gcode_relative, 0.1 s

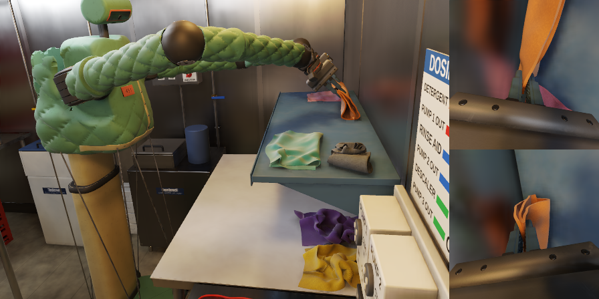R 998 46 1348, 71 11 -69, -68 -11 -72, 7. L 976 272 1347, 72 1 -69, -69 -1 -72, 9. Base. Camera 1003 -1344 1646, -30 89 -34, 95 29 -8

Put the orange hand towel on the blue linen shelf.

T1 G91 G1 X-8.0 Y-0.3 Z-5.5 A0.0 B0.0 C0.0 S5.2
T2 G91 G1 X-7.3 Y0.0 Z-4.1 A0.0 B0.0 C0.0 S4.3
